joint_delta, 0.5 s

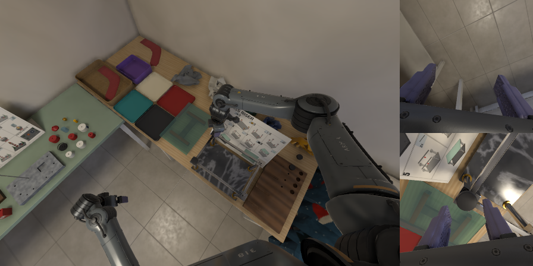R joints 69 31 -96 76 -69 -14 53, 509 -200 260, 0 0 -100, -99 16 0, 52. L joints -14 -5 23 108 19 -93 -43, 304 395 204, 0 0 -100, 0 100 0, 94. Torso joints 679. Base. Head -17 68. Camera 215 -17 1028, 36 -11 -92, -30 -96 0

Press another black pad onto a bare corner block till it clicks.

R582527476584455544567500 L499500499501500499501500 B500500500
